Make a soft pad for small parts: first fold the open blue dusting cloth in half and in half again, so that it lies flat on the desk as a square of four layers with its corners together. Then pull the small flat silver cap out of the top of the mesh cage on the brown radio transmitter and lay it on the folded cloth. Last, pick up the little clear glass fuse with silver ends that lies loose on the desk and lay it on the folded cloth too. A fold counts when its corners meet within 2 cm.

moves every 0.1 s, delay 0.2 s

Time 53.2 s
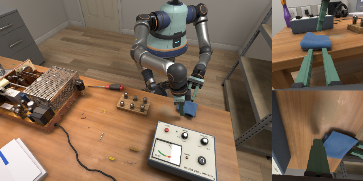C547 R555636339530595491530500595000e505598406 L570641364454514413412500547022e632642479

hold
R500500500
R500500501500501501500
R496501507502503505500 L498500497
R491502514504506509500 L496500494
R489502517504507512500 L496499494
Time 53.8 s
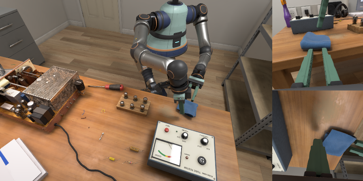C547 R554634340528595491531500595000e505597406 L570641364454514413412500547022e632642479

R490503518505507513500e498495501 L498500495
R493505517505507511500e500496500 L499500495
R494508515504505508500 L499500495
R497512512502503504500 L498500495
R500513508 L498500496
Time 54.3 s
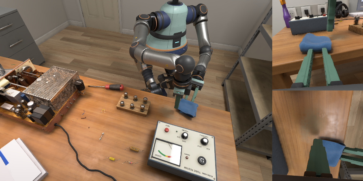C547 R549636349507600496543500590000e504596406 L569641361453514413412500547022e630640476

R502514506
R502512506
R501508504
hold
hold
